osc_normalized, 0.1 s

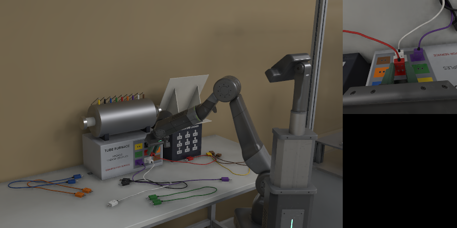R 410 515 107, 41 28 -87, -55 83 0, 24. Base. Camera -1393 466 781, 97 -3 -25, -2 -100 1

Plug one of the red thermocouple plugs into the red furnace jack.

[0.012, 0.012, -0.003, 0.000, 0.000, 0.000, 1.00, 0.000, 0.000, 0.000]
